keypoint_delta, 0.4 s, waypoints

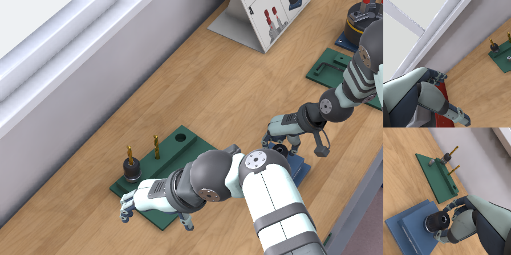R 180 1136 871, 0 100 0, -94 0 35, 26, tips 8 12 105, 17 65 106, 6 37 60, -8 34 53. L -64 882 545, 0 100 0, 94 0 -35, 81, tips 13 10 103, 18 -89 104, 3 -89 105, -11 -90 102. Base. Camera 1229, -1 77 64, 100 1 0

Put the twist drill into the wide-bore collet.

R498489500506499498498500502t505500500i495502500m500499503r500499502 L500500500500500500500500500 B500500500
